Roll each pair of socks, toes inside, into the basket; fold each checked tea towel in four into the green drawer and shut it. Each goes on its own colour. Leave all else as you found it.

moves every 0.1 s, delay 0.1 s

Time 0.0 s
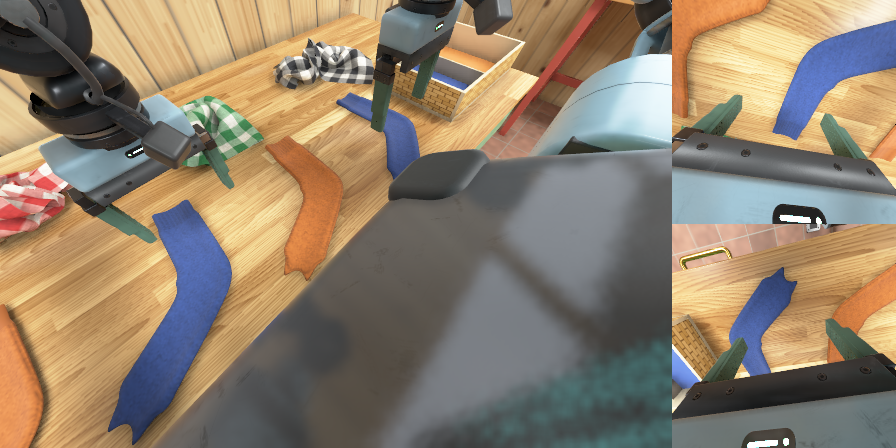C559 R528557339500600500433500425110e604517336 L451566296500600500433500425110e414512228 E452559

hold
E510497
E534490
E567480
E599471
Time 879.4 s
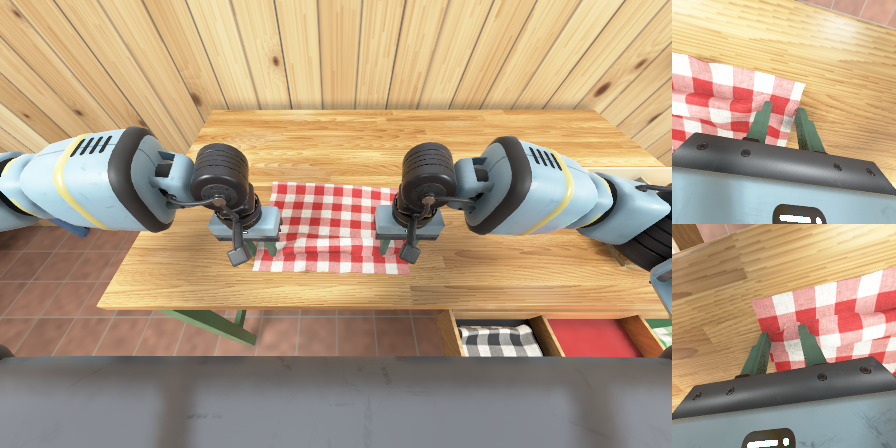C555 R534610309500600500400500502040e608557288 L463609308500600500400500501034e390544285 E500555

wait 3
R500500500501500500495 L500501499500500500495
hold
R499500501500500500495 L501501500500500500496
R498500501
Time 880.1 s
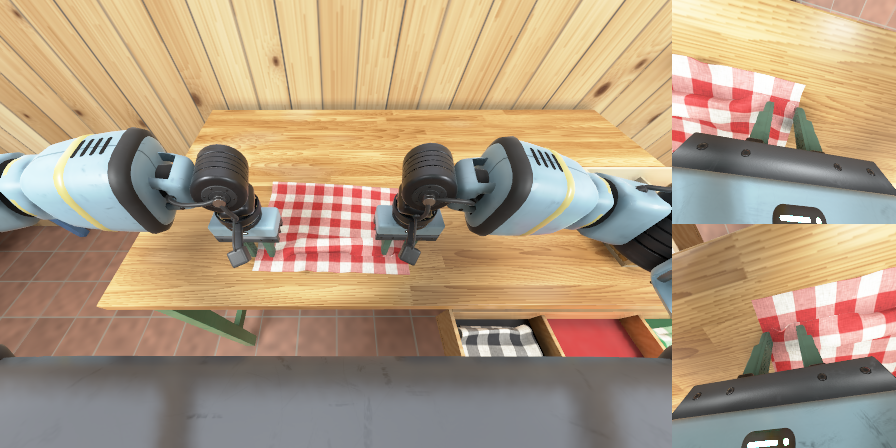C555 R534610309500600501400499502030e608557288 L463610308500600500400500501025e389544285 E500555

R497500500500500500494 L502500500500500500496
R497500500 L502500499
R498501500500500500496 L502500499500500500496
R498501500 L502500500
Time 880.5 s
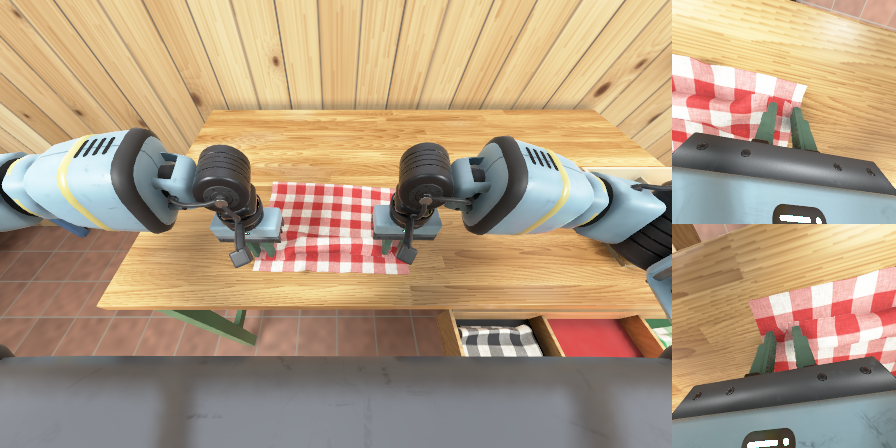C555 R533610310500600500400500502020e607557288 L464610308500600500400500501017e390545286 E500555

R498500500500500500494 L503499500500500500495
R498500500 L503500499
R498500500500500500496 L502500499500500500497
R498500500 L502500500
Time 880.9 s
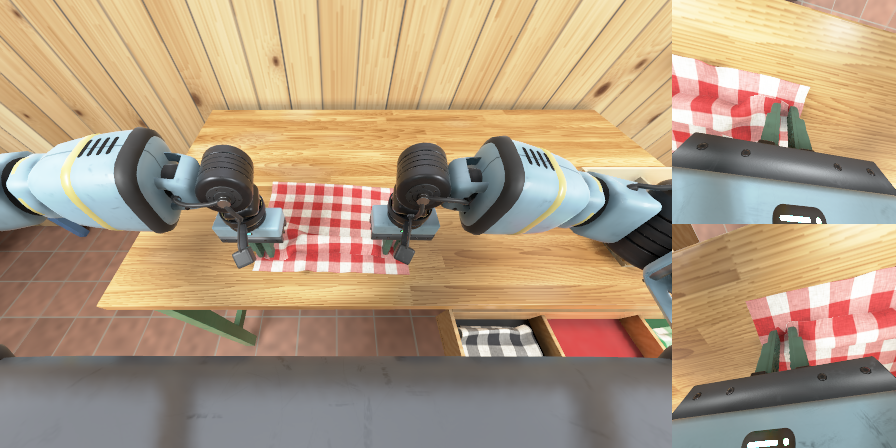C555 R532610310500600500400500502010e606557289 L465610308500600500400500501007e391545286 E500555

R498500500500500500497 L502500500500500500497
R498499500 L502500500
R497499500500500500495 L503500499
R497500499
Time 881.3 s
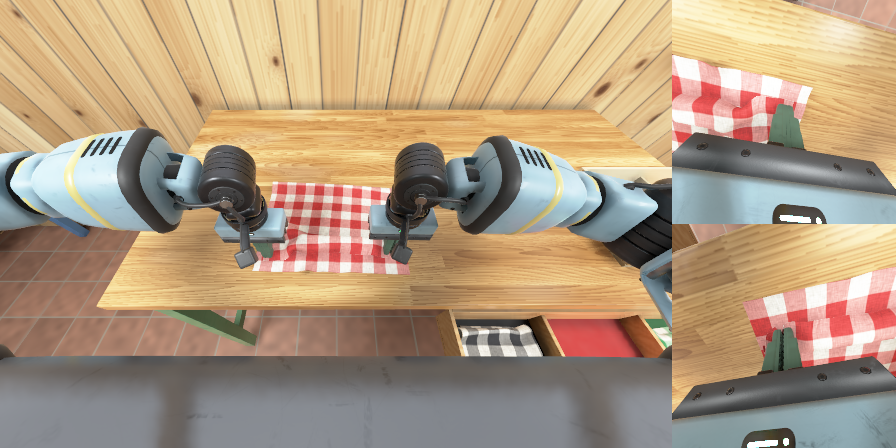C555 R531610309500600500400500502000e606557289 L465610308500600500400500501000e392545287 E500555

R498501499 L502500500
L501500500
R499500500
hold
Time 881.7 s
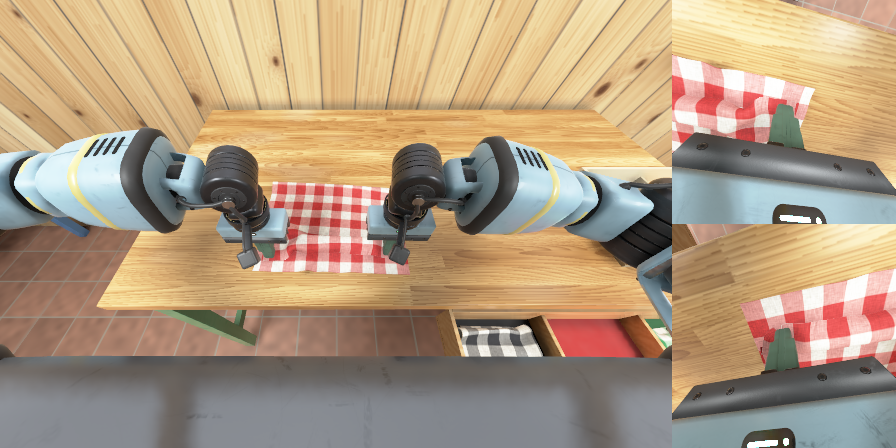C555 R530610309500600500400500502000e605557289 L466610307500600500400500501000e392545287 E500555

hold
hold
R500495499 L500496500
R500491499 L500491499
R501488499 L501488498
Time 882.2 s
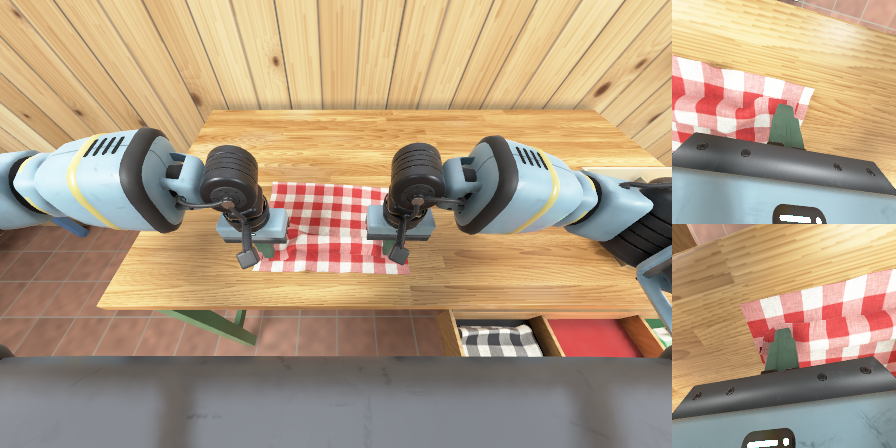C555 R530609309500600500400500502000e605557289 L466609307500600500400500501000e392545287 E500555

R502488499 L501490498
R501493499499499500500 L500494499
hold
R500500500
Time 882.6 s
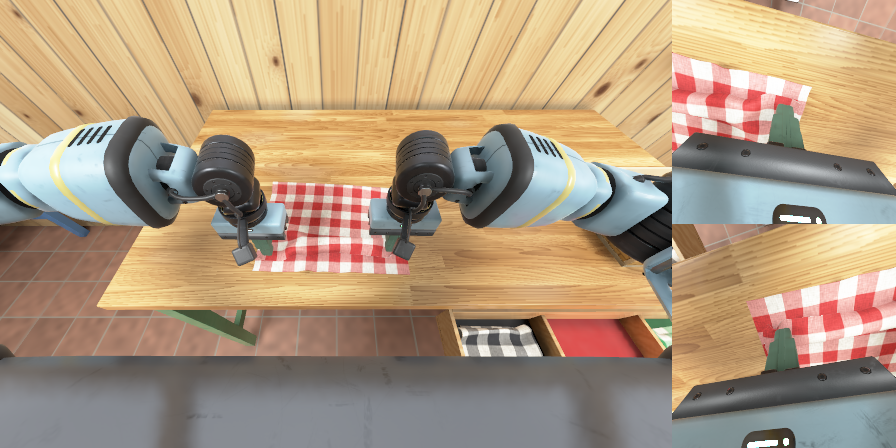C555 R531605309500600500400500501000e605555290 L466605307500600500400500501000e392543287 E500555

hold
hold
hold
R501501500501500500515 L500500500500500500515
R502501500501501500530 L500501500500500500530
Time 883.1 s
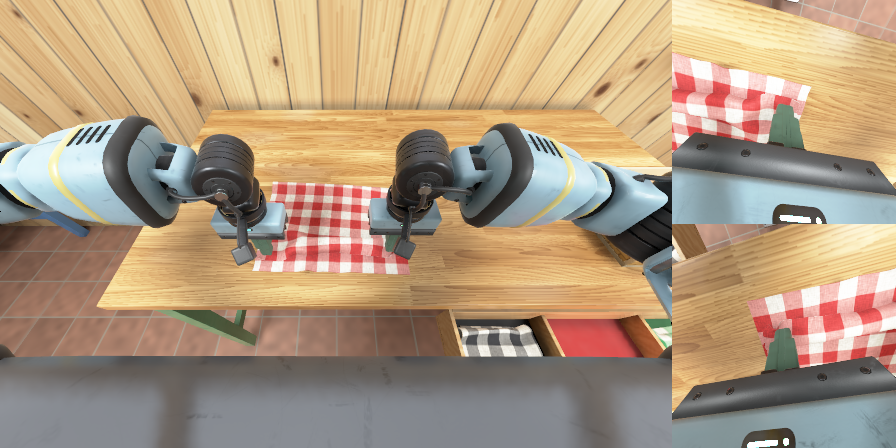C555 R531605309500600500400500501000e605555290 L466605307500600500400500501000e392543287 E500555

R502502500
R501502500 L500502499
R501504500 L500504499
R501506501 L500506500
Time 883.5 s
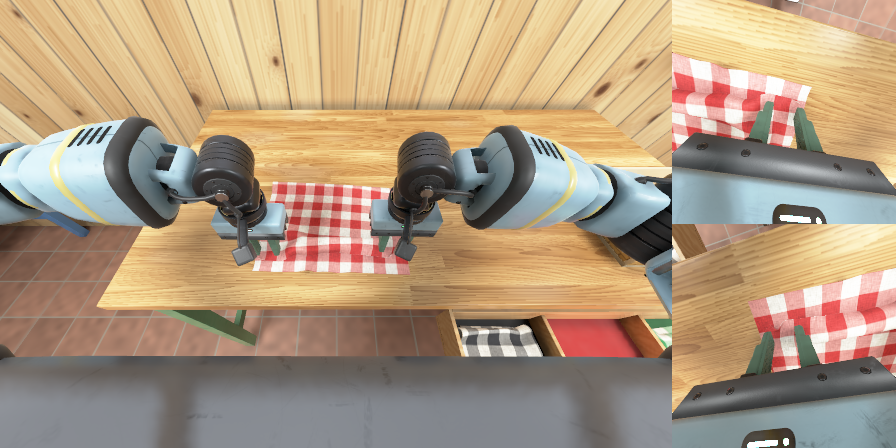C555 R531605309500600500400500502030e606555289 L466605307500600500400500501030e392543287 E500555

R500507501 L500506500
R500506500 L500506499
R499506499 L500506500
R500506500 L500506501
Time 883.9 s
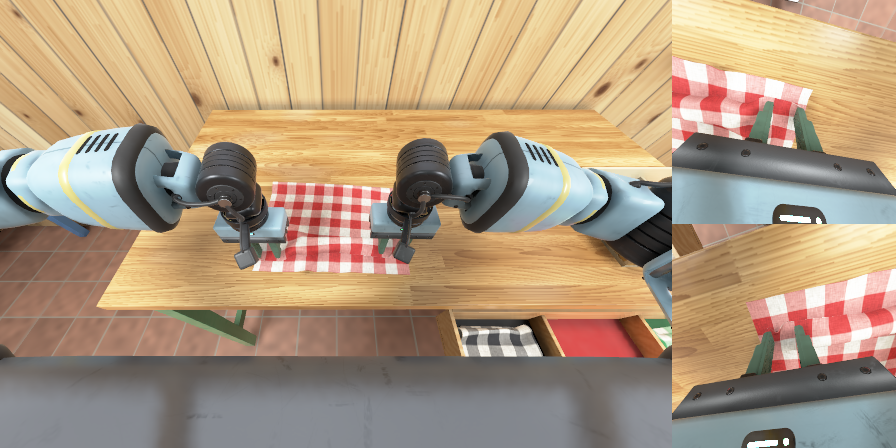C555 R531608309500600500400500502030e606556289 L466608306500600500400500501030e392544287 E500555

L500504500
R500501500 L500502500
hold
hold
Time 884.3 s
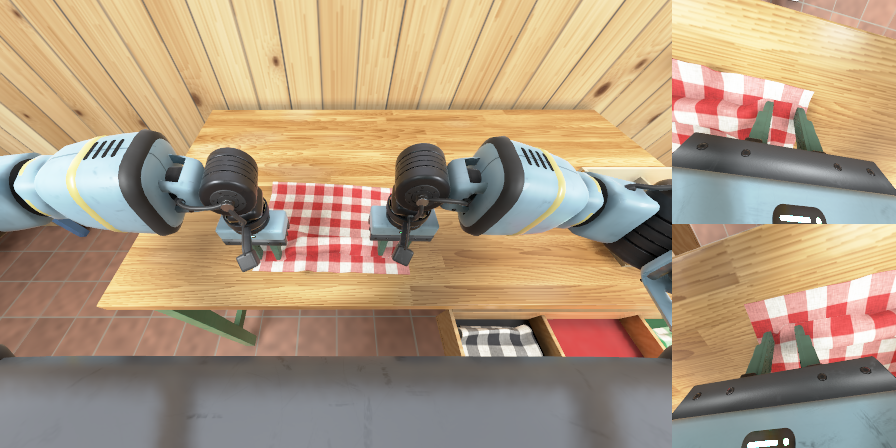C555 R531610309500600500400500502030e606557289 L466610307500600500400500501030e392545287 E500555

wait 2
R500501500 L500501500
R500502500 L500502500
R500503500 L500503500
R500503500 L500503500
R500503500
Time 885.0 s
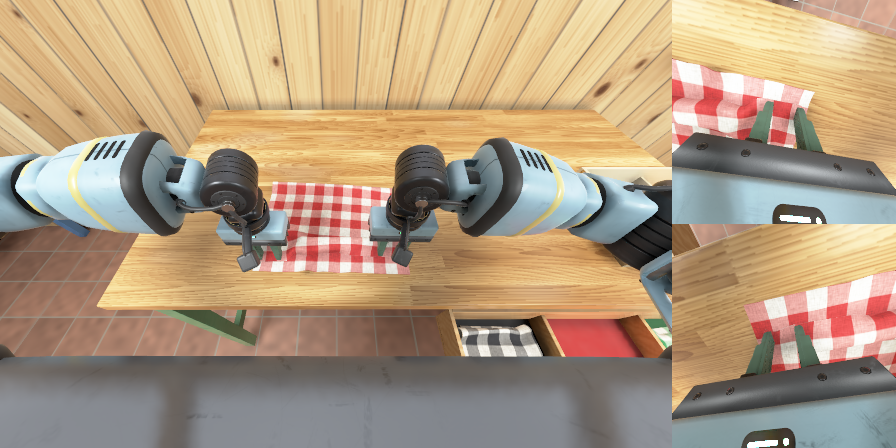C555 R531610309500600500400500502030e606558289 L466610307500600500400500501030e392546287 E500555

R500503500
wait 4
R500502500
R500502500500500500496 L500502500500500500496
hold
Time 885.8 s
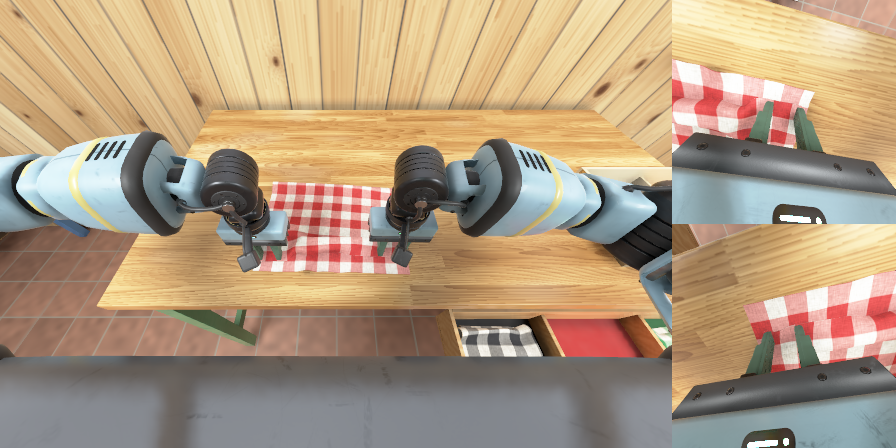C555 R531610309500600501400500502029e606558289 L466610307500600500400500501030e392546287 E500555

R499503500 L500503500
hold
R500502500499500500497 L501503500500500500497
R499502500
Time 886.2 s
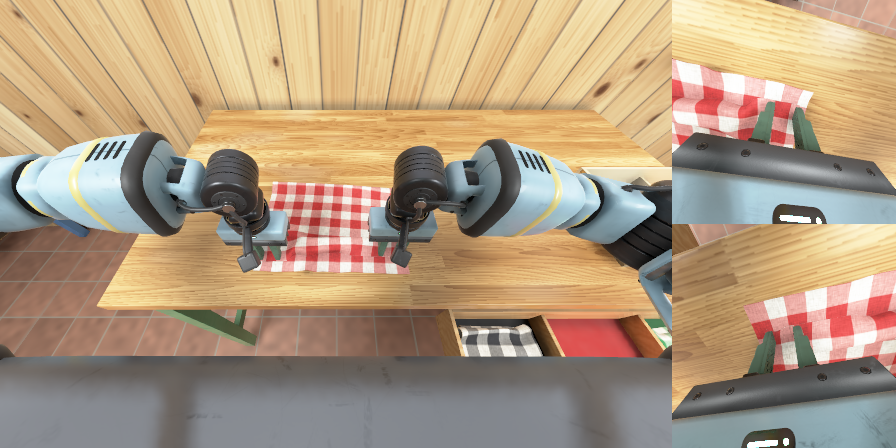C555 R531611309500600501400500502024e606558289 L466610307500600500400500501024e392546287 E500555

R499503500500500500497 L501502500500500500497
hold
R499502500500500500497 L501503500500500500497
hold
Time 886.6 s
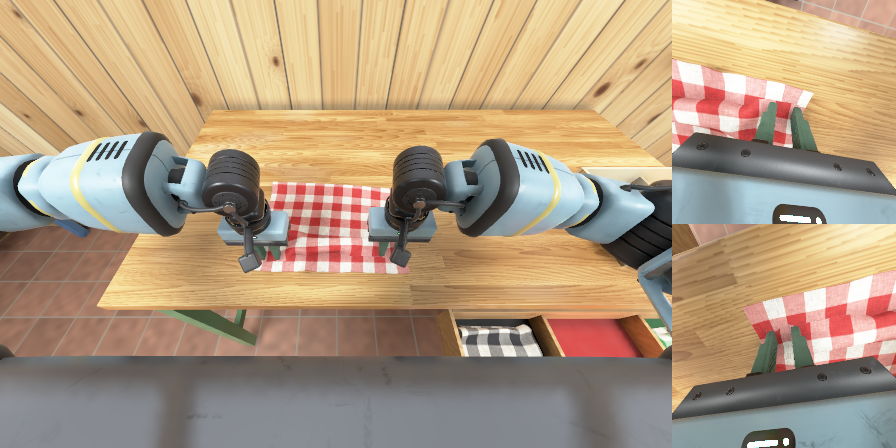C555 R531611309500600501400500502018e605558289 L467610307500600500400500501018e392546287 E500555

R499503500499500501496 L501502500500500500496
R499503500
R499502500500500500497 L501503500500500499497
L501503500
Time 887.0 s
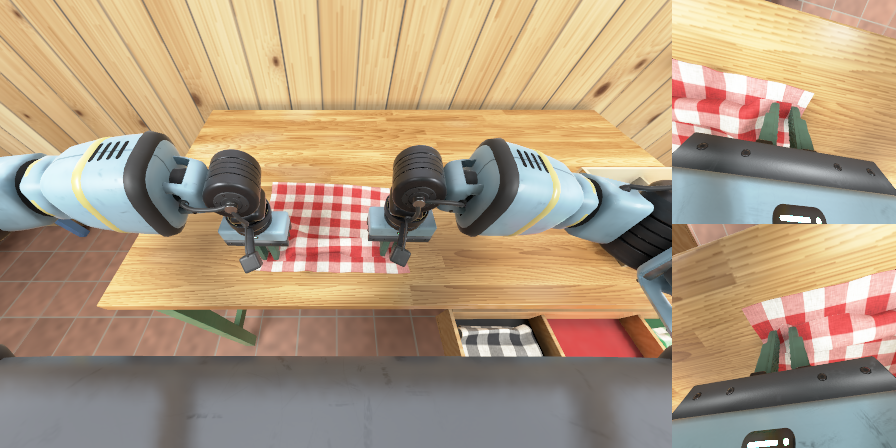C555 R531611309500600501400500502012e605558289 L467610307500600501400500501012e393546288 E500555

R498503499500499500497 L501503500499500500497
hold
R499503500499500500497 L501502500500500500497
R499502500 L501502500
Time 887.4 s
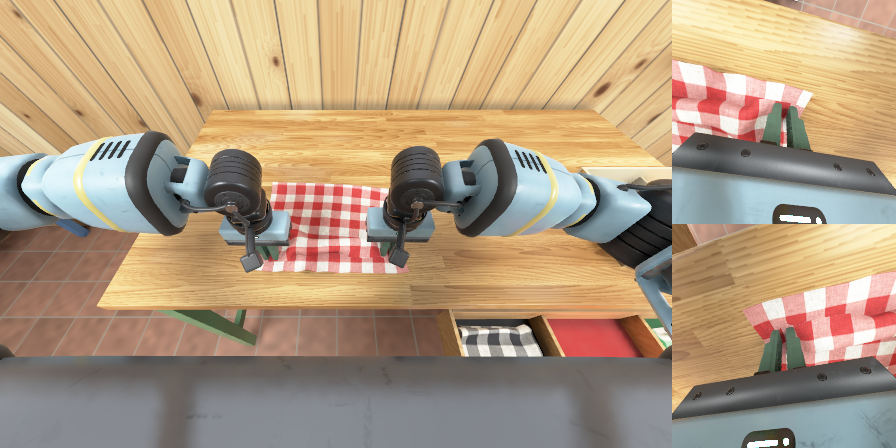C555 R530611309500600501400500501003e605558289 L467610307500600500400500501003e393546288 E500555

R499502500499500501506 L501503500500500499505
R499503500
R500503500500500500500 L501502500500500500500
hold
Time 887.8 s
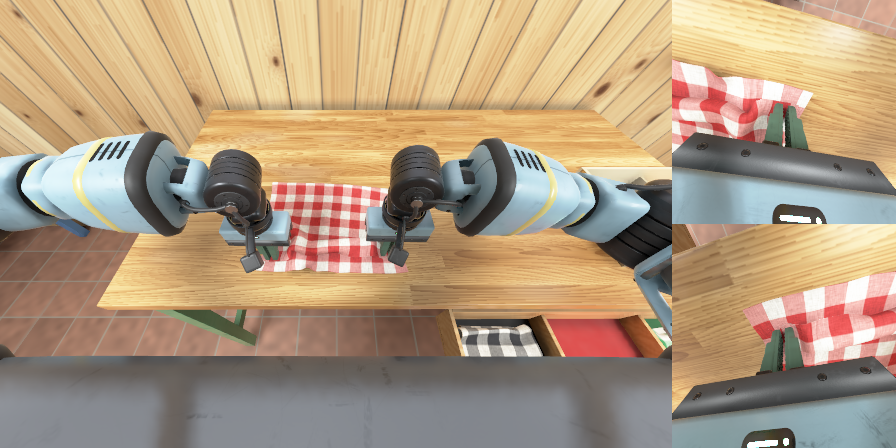C555 R530611309500600500400500502006e604558290 L468610307500600500400500502006e393546288 E500555

R500502500500500500497 L500503500500500500497
hold
R500503500499500500505 L501503500500500500506
hold
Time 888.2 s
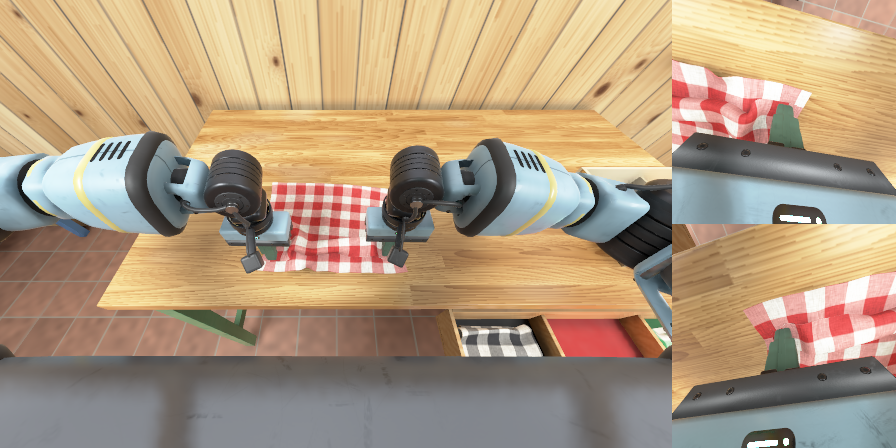C555 R530611309500600501400500501000e604558290 L468610307500600501400500502000e393546288 E500555

R500503500500500500495 L500502500499500500495
hold
L501503500
hold
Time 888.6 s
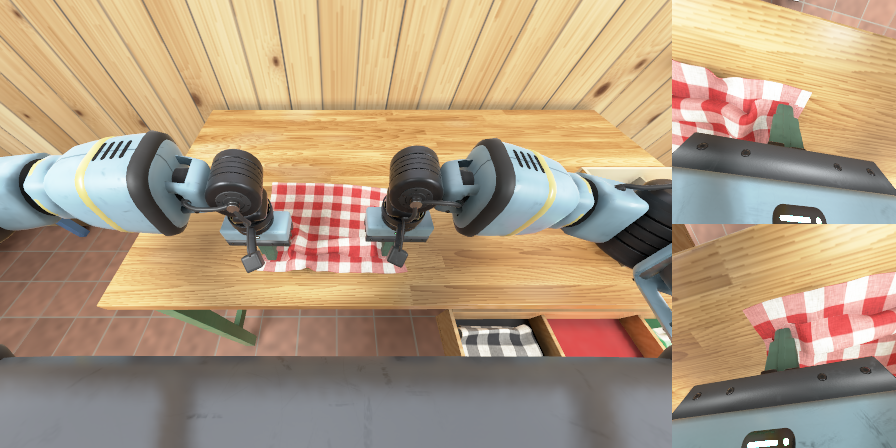C555 R530611309500600501400500501000e604558290 L468610307500600500400500502000e393546288 E500555

R500502500
hold
R500503500
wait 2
R500502500 L500502500
R500501500499501500500
R501500500
R501499500499500500500
R501497500 L501501503
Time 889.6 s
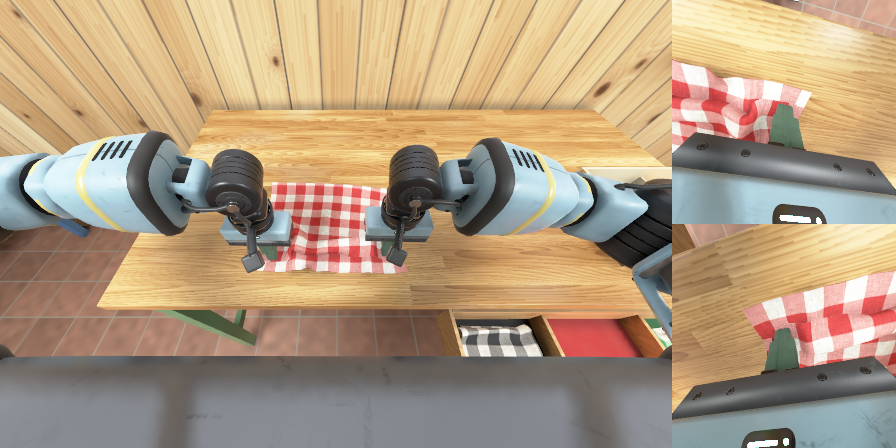C555 R530610309500600500400500502000e604558290 L468610307500600500400500502000e393546288 E500555

R500496500 L501501507
R500495500 L500501510
R500495500 L500501510
R500495500 L499501510
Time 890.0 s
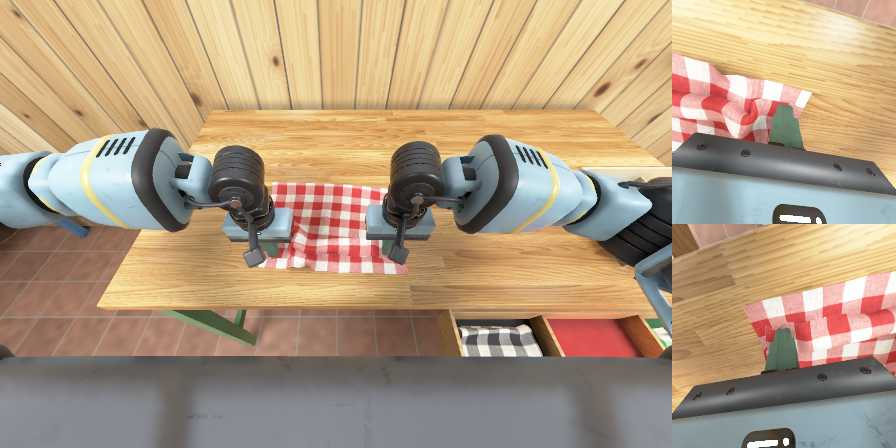C555 R530609309500600500400500502000e604557290 L468610309500600500400500502000e394546288 E500555

R501495500 L499499510
R501493500499503500500 L499494508
R502491500500505500514 L498489505
R503489501500506500507 L498485503
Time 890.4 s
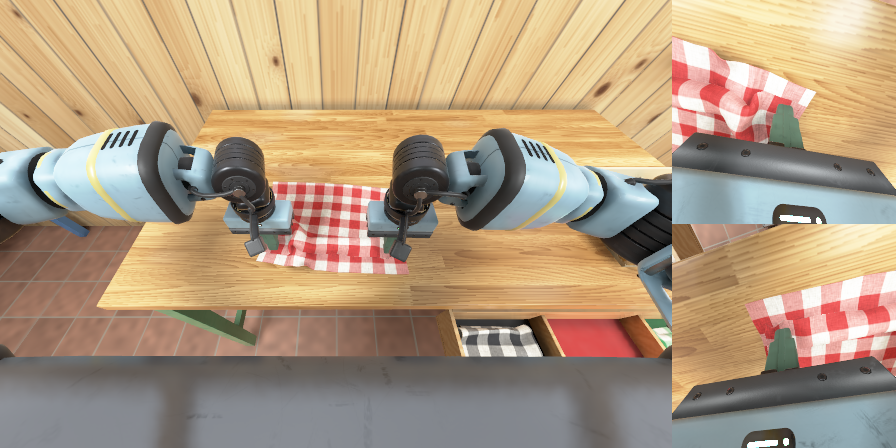C555 R530606309500600499400500504000e604556290 L468609313500600500400500502000e395545289 E500555

R504489500500508500500 L498485501501499500500
R504491499500510500500 L498486499501495499500
R503492498501512501505 L497488498501490499514
R503493497502514501500 L496491496502486499508
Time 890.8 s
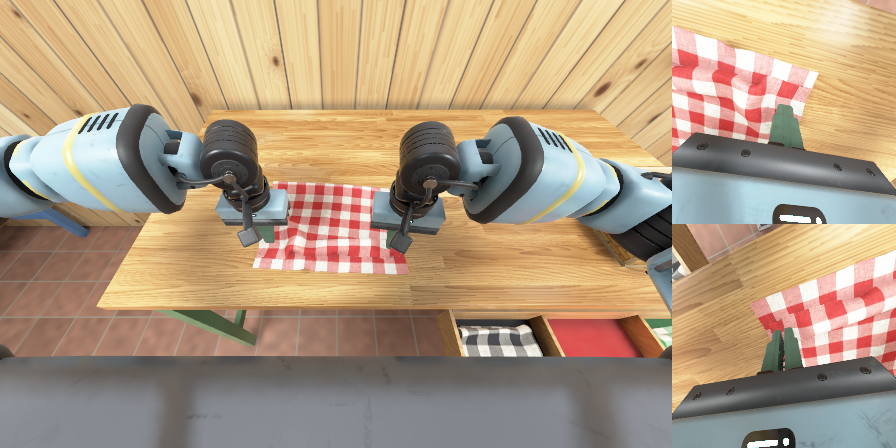C555 R532602309500600500401500515004e606554289 L467603313501600501400501499000e393542288 E500555

R503494497502515501500 L496493495502483499510
R503494497502516500500 L496493495502482499500
R503494497502516500506 L496492495502482500507e494493496
R504494497503516501500 L496492495502482500500
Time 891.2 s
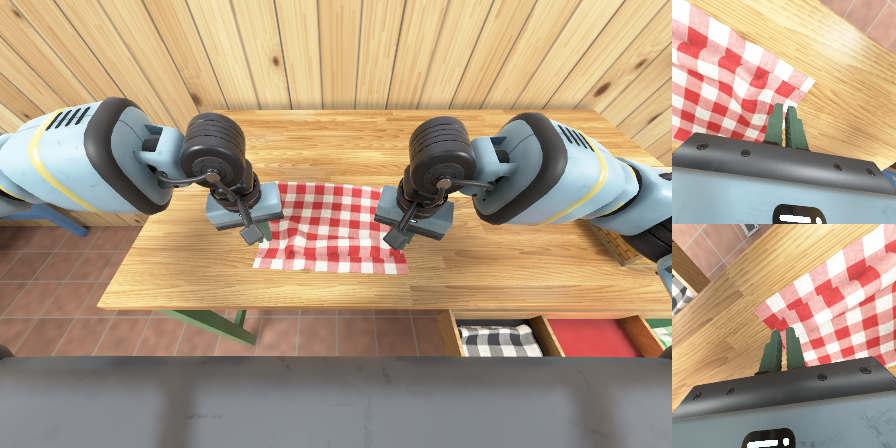C555 R533599307499600503407498537008e608553288 L465599311502600504403503475006e390541286 E500555

R504493496503516501500 L496492494502482499510
R503493496502515501500 L496492494502483499500
R502493497502515501506 L495492495502482499507
R502494497502516501500 L496493495502482499500
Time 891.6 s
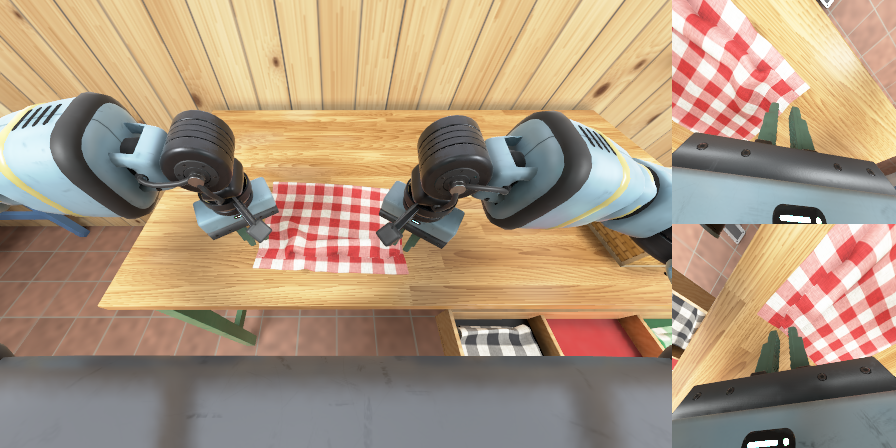C555 R534596306499600507419495558014e610553287 L463596309501600508414505450016e388539284 E500555

R503494496502516501500 L496494495502482499500
R503496496501516501500 L497496495501483499500
R502499496500516501500 L498498495501483499500
R501501496500516501500 L499501494500482498500e499498499
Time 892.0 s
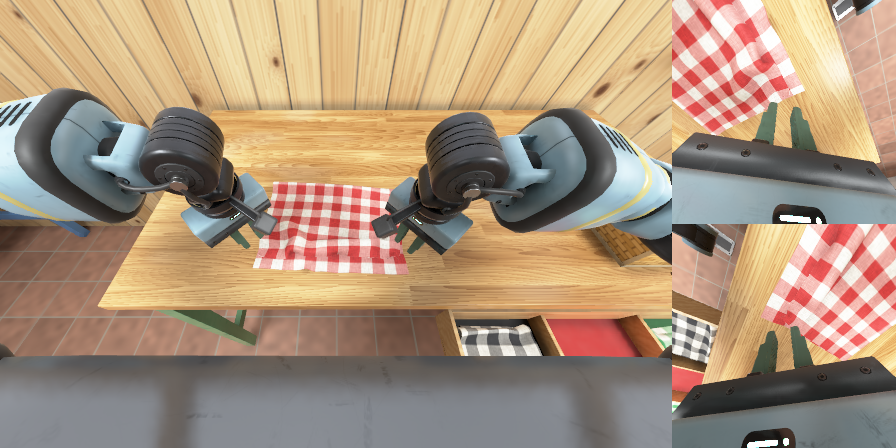C555 R535594304499599510435492576020e611552287 L461593307500599511430508429020e386539283 E500555

R501501496500516501504e502500499 L499503494500482498504
R501501496500516502500e502498499 L499502495500482498500
R501501496500516502500 L499501495500483498500
R501502496500516501500 L499502495499483498500
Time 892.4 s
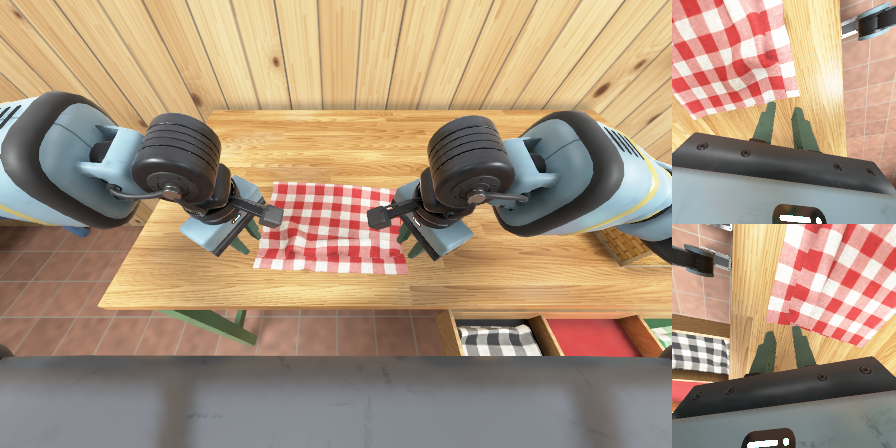C555 R536594303499599511456490589024e611552286 L461594305500599511453510413024e386538282 E500555

R500500497500516501500 L500501496500482498500
R500501496500516502500 L500502495500482498500
R501502496500516502504 L500501494500482498504
R502502496500516502500 L500501495500482498500
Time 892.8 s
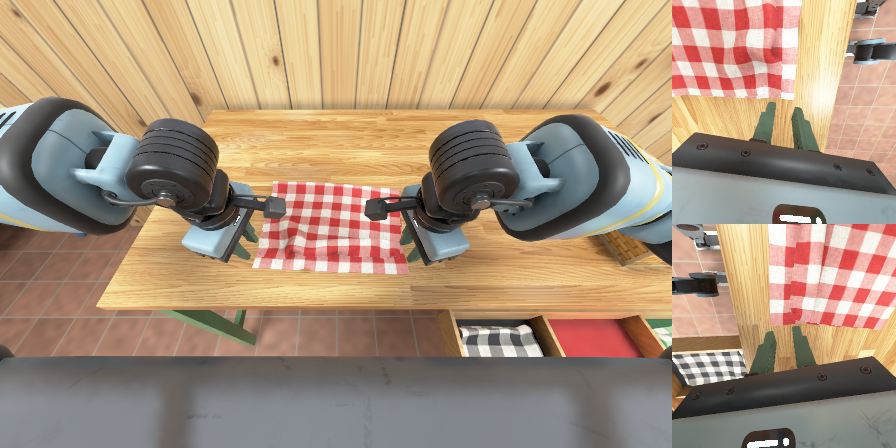C555 R536594301500599510479490597024e612553286 L461594302500599511478510403024e385539282 E500555

R502502497500515501500 L500501496500484498500
R501501498500510501500 L500501497500490499500
hold
L500500500
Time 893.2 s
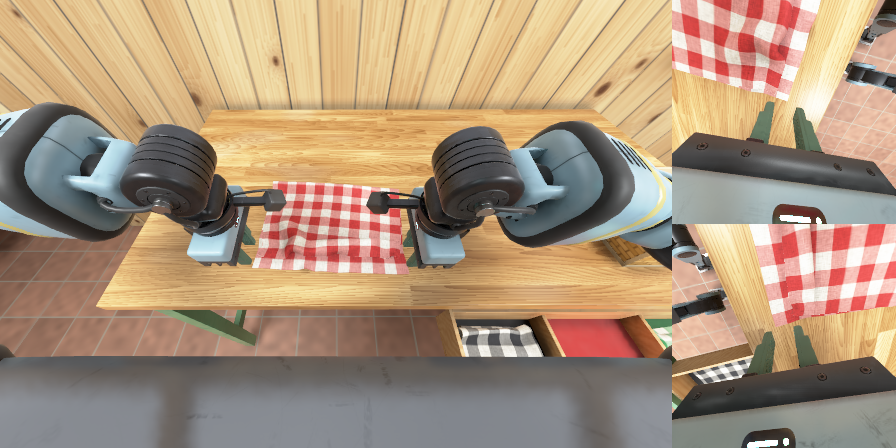C555 R537595299500599511500489599028e612554285 L461594300500599511500511401028e385540281 E500555

hold
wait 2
R500512500497500500500 L501512502497502500500
R500523501494499499500 L502524505494503500500
R500528500493499499500 L502528505493504500500e506511504
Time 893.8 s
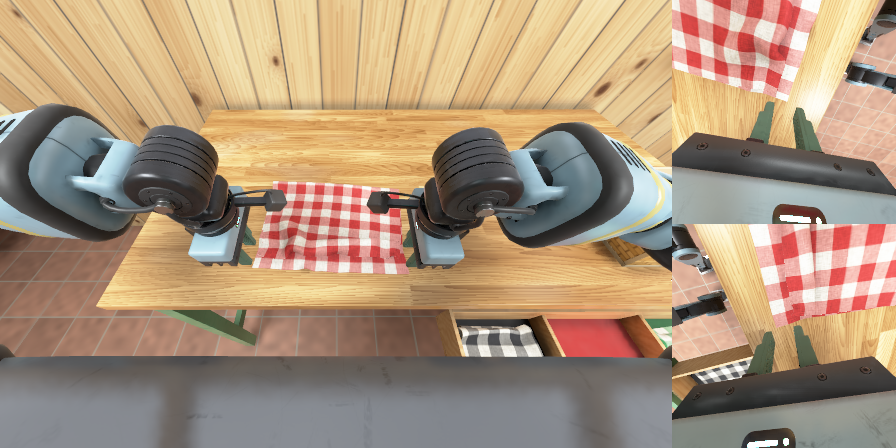C555 R537596299499600509500491600028e612555285 L461596301500600509499509400028e385541282 E500555

R499525498494500500500 L502524502494504500500
R500519498496500500500 L502518500496502500500
R500513499 L501513499
R499509500 L500509500
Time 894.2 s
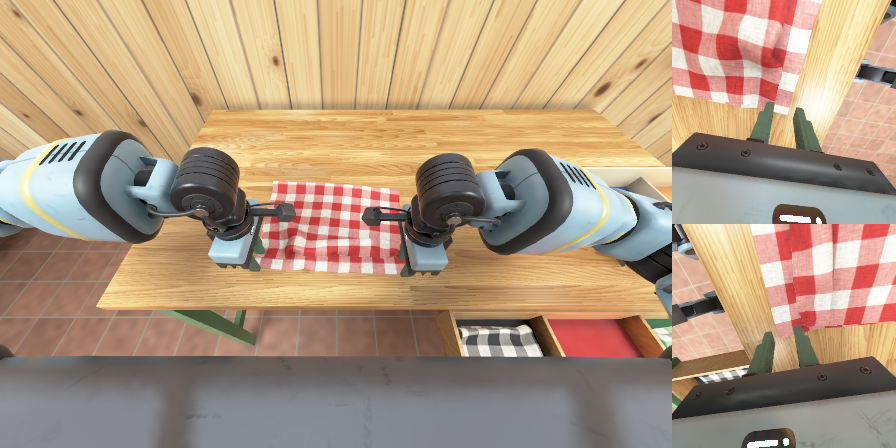C555 R537607299500600500499500600028e612561284 L462607302500600500495500400028e387546283 E500555

R499507500 L500507500
R500505500 L500504500
hold
hold
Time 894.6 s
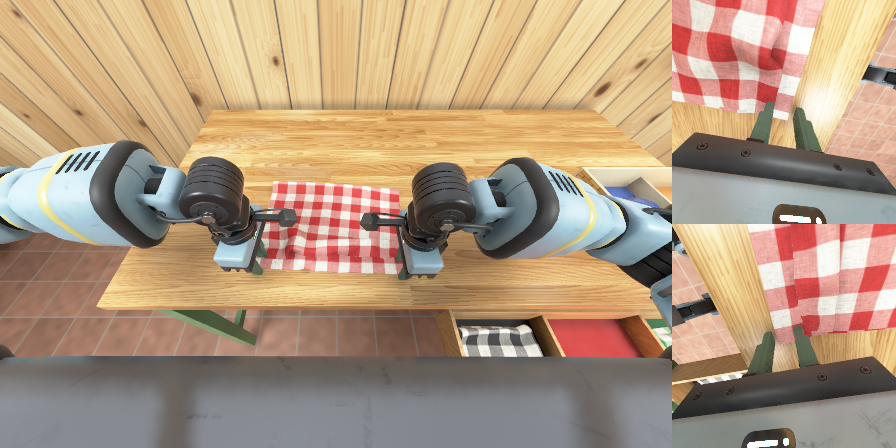C555 R536610299500600500499500600028e611562284 L462610302500600500495500400028e387547283 E500555

hold
hold
L500500500502500500500
L501500500504500500500
hold
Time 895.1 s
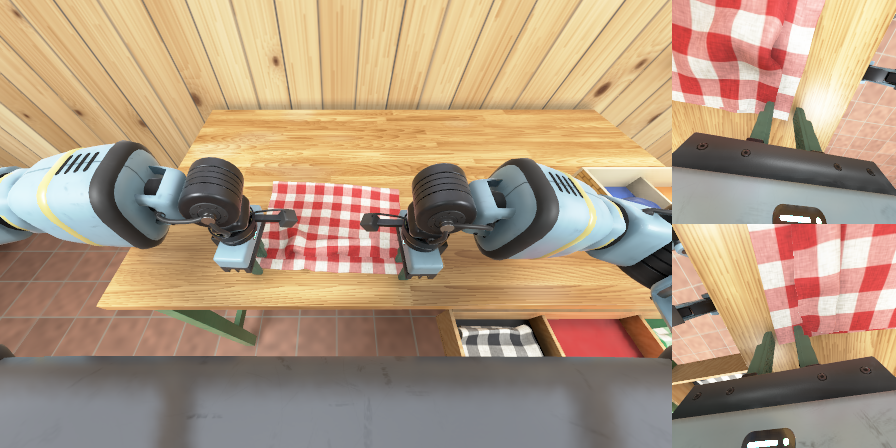C555 R536610299500600500499500600028e611562284 L462610302500600501495501400028e387547283 E500555

L500500499501500500500
hold
hold
hold
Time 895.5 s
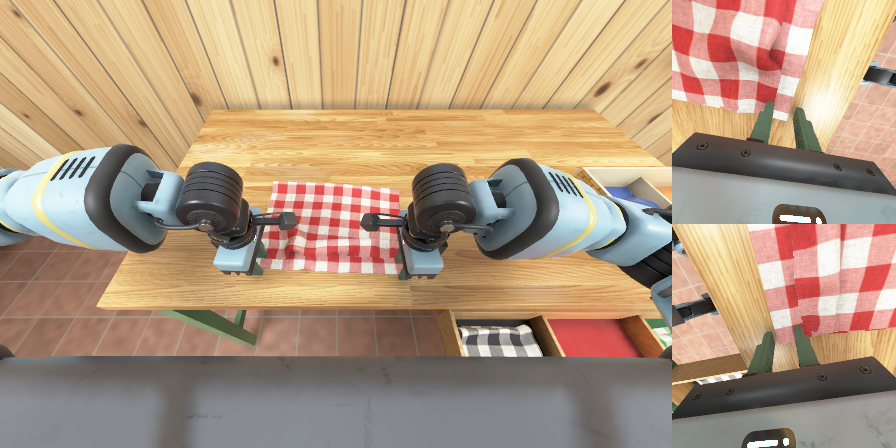C555 R536610299500600500499500600028e612562284 L462610302500600504495504400028e387547283 E500555

R500501500 L500501501
R500502500 L500502501
R500503500 L500503500
R500503500 L500503500
L500503500
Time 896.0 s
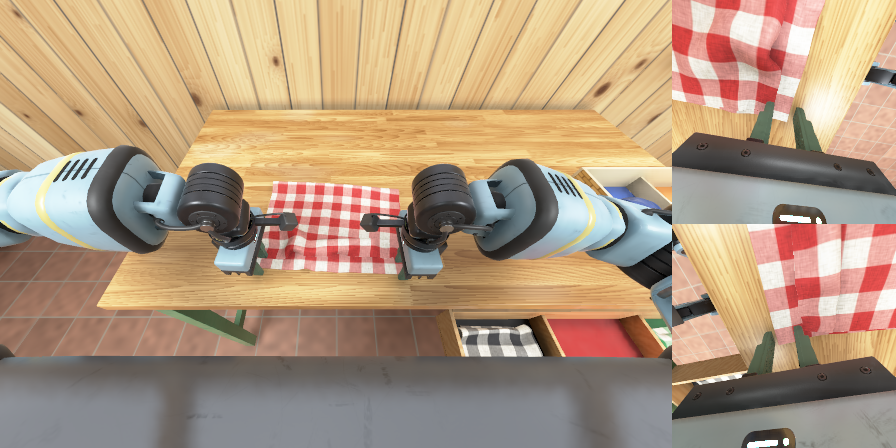C555 R536611299500600500499500600028e612563284 L462610302500600504495504400028e387548283 E500555

L500504500
hold
R500504500 L500503500
R500503500
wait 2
R500503500499500500497 L500503500499500500497
hold
R500503500499500500497 L500503499500500501497
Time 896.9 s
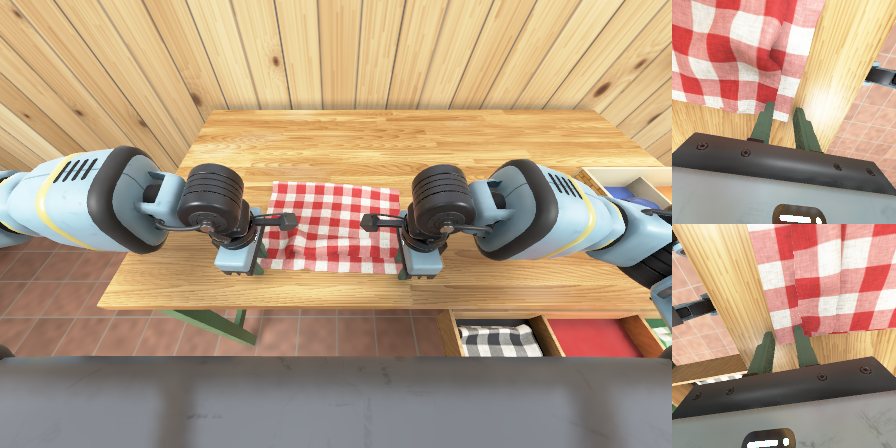C555 R536611299500600501500499600025e611563284 L462611302500600504495504400025e387548283 E500555

hold
R501503499499500500497 L499503499499500500497
hold
R500503499499500500497 L500503499499500500497
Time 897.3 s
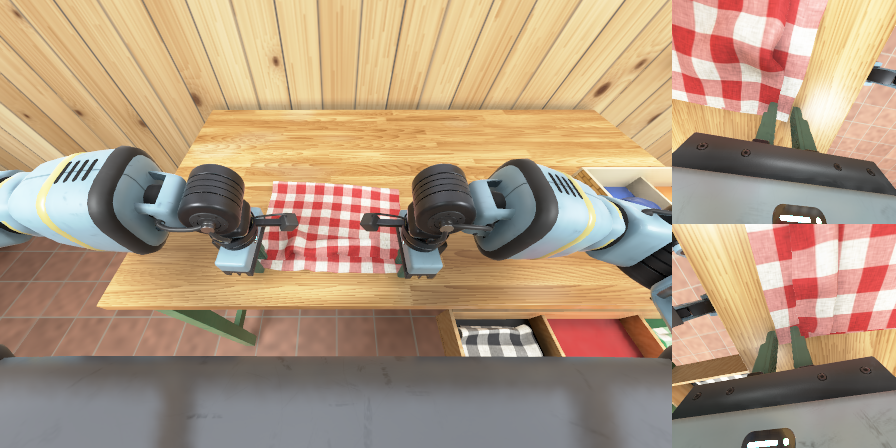C555 R536611299500600501500499600019e612563284 L462610302500600505495505400020e387548283 E500555

hold
R500503499499500500497 L500503499499500500496
hold
R500503499499500500497 L500504500499500500497
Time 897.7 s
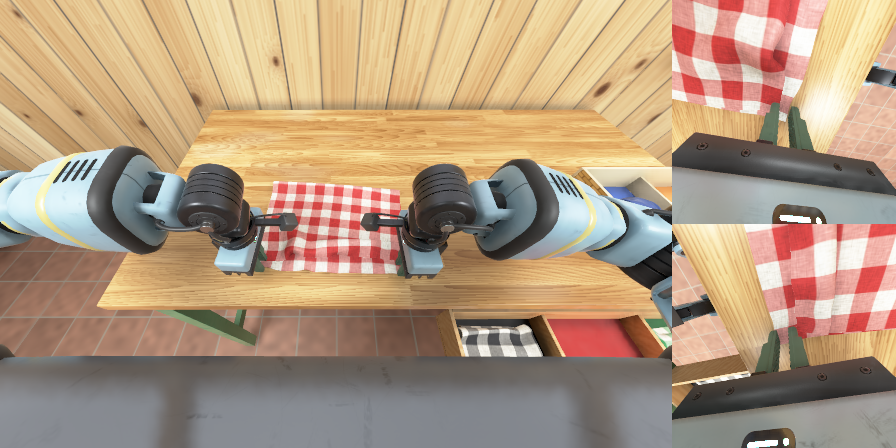C555 R536611299500600501500499600014e612563283 L462610302500600505495505400014e387548283 E500555

L500503500
R500503499499500499497 L499503500500500500497
hold
R500504499499500500503
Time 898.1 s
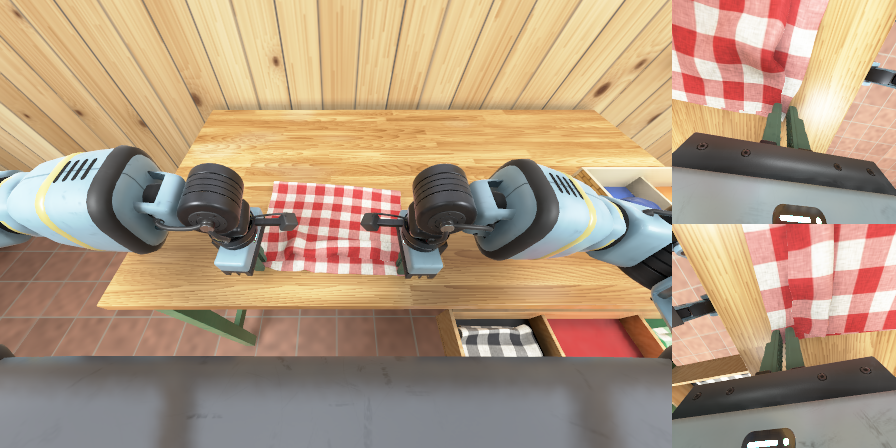C555 R536611299500600501500499600007e612563284 L462610302500600505495505400008e387548283 E500555

L500503500499500501500
R500503500499500500497 L500503500499500501497
R500503500
L499504499499500500507
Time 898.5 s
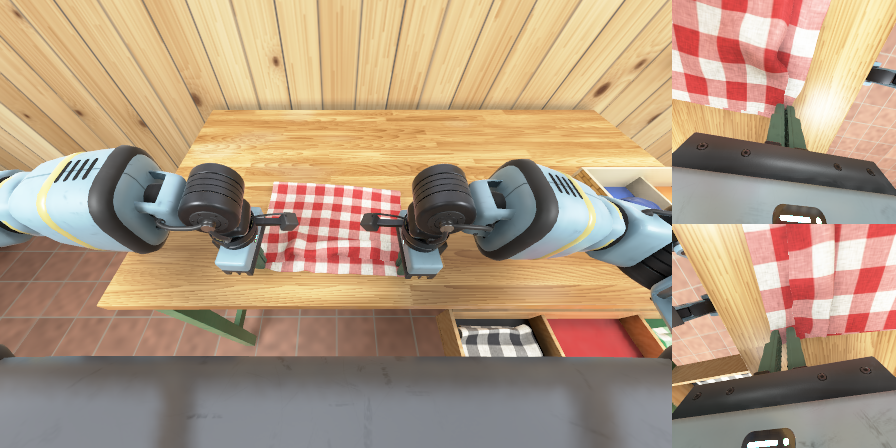C555 R536611299500600500500500600004e612563284 L462610302500600505495505400001e387548283 E500555

R500503499500499500506 L499503499
hold
R500503499499500500500 L499503500500500500497
hold
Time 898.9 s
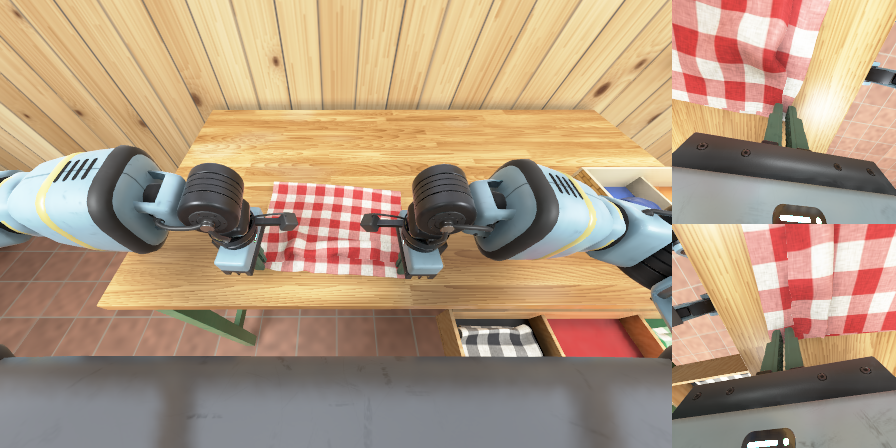C555 R536611299500600501499499600005e612563284 L462610302500600504495504400006e387548283 E500555

hold
L500504499499500501508
hold
L500503499
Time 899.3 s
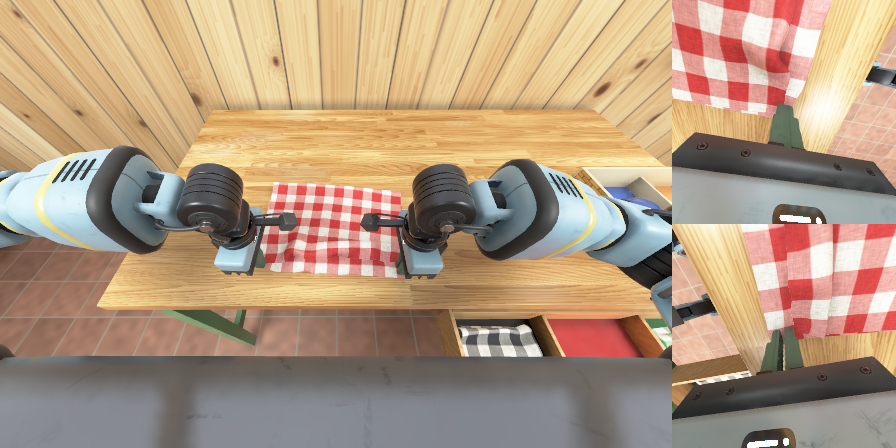C555 R536611299500600500500500600005e612563284 L462610302500600505495505400000e387548283 E500555

hold
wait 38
R500504500499500500497 L499504500500500500497
hold
R500503499 L500503500
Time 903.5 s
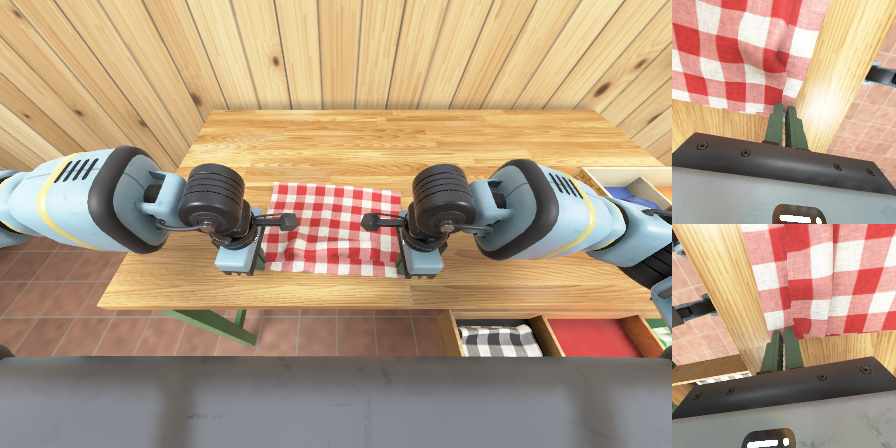C555 R536611299500600500500500600003e612563284 L462610302500600505495505400006e387548283 E500555

R500503499499500499506 L500503500499499500506
hold
R501503500500500500500
hold
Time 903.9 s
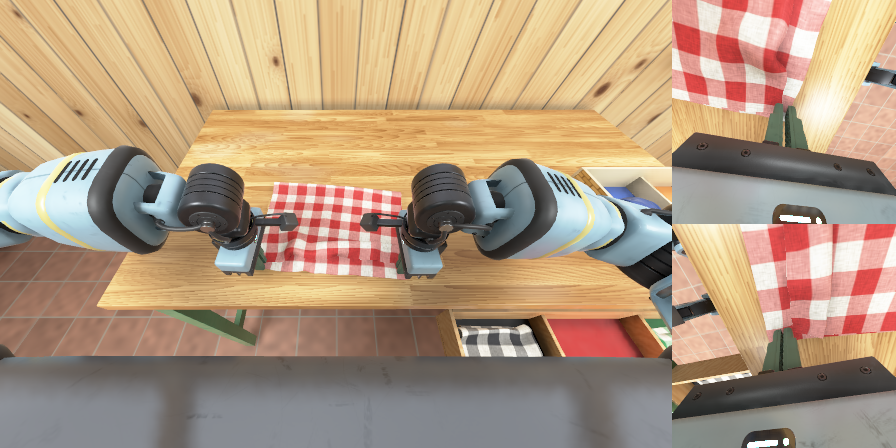C555 R536611299500600500500500600002e611563284 L462610302500600505495504400002e387548283 E500555

hold
R500503500
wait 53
R500500500499499500500 L499500499498502500500
R500496500499497500505 L499496499497504500505
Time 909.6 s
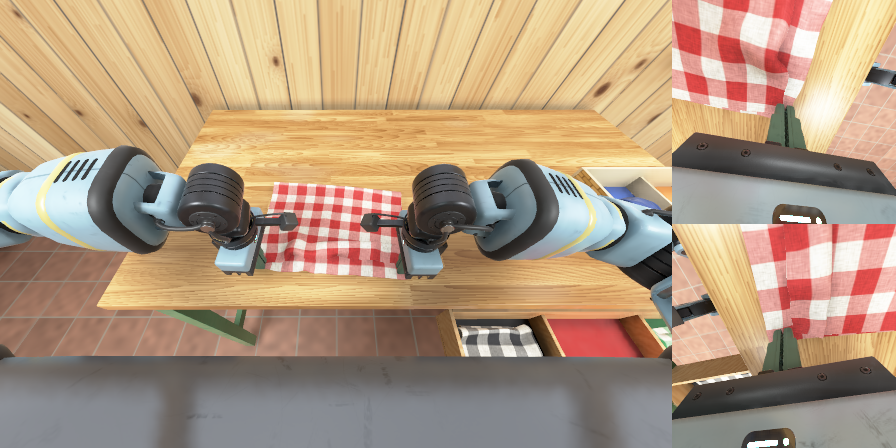C555 R536611299500600500499500600002e612563284 L462610302500600504495504400002e387548283 E500555

R500493500500496500500 L499493500497504500500
R501492499500496500500 L499492500497504500500
R501493499500491500500 L499493499498509500500
R500494500500485500508 L500494499499515500506
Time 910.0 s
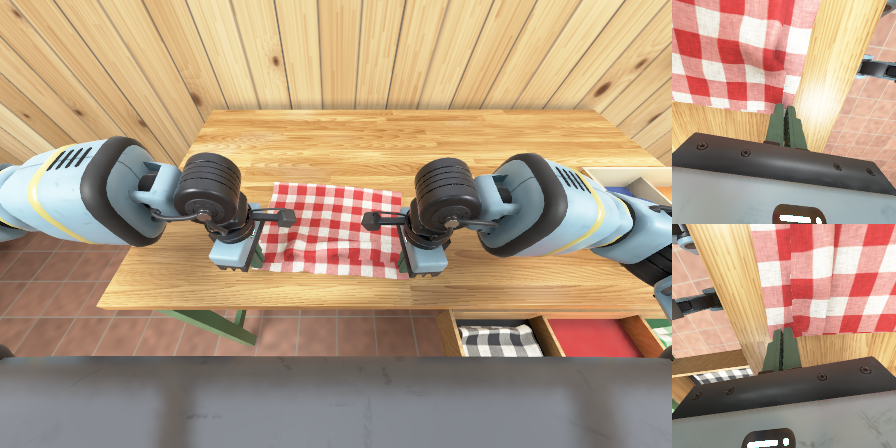C555 R537608299500600500493500600002e612561284 L461608302500600500488500401004e387547283 E500555

R500494500500482500500 L500495498500517500500
R501495499500482500500 L500496498500517500500
R501496499500482500500 L499496499500517500500
R500497499500482500506 L499496499500518500506
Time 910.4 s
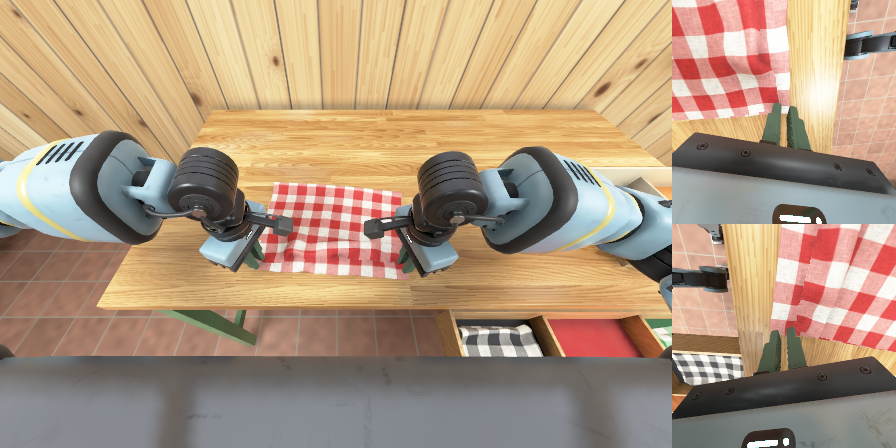C555 R537605298500600500467500594010e612559284 L461605301500600499463499407010e387545283 E500555

R500496498500482500500 L498496499500518500500
R501496498500481500500 L498496498500517500500e499494499
R501496498500481500500 L499496498500517500500e499493500
R500497499500482500505 L500496497500518500505
